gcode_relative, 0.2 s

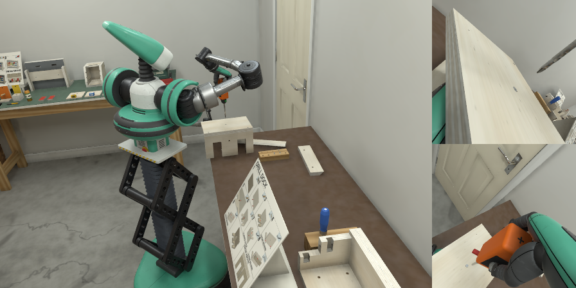R 428 -83 343, -5 -3 -100, 94 -35 -3, 36, tips 19 22 124, 24 73 126, 6 73 125, -10 43 56, -22 41 51. L 394 -122 104, -71 -70 0, -70 71 -2, 13, tips 15 -30 124, 22 -58 125, 4 -58 125, -13 -57 121, -27 -57 108. Base. Camera -924 -1190 971, 66 58 -48, 63 -78 -8

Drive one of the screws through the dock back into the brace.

T1 G91 G1 X7.6 Y-30.3 Z17.6 A0.3 B-0.4 C-1.5 S20.9
T2 G91 G1 X0.0 Y0.0 Z0.0 A0.0 B0.0 C0.0 S0.0
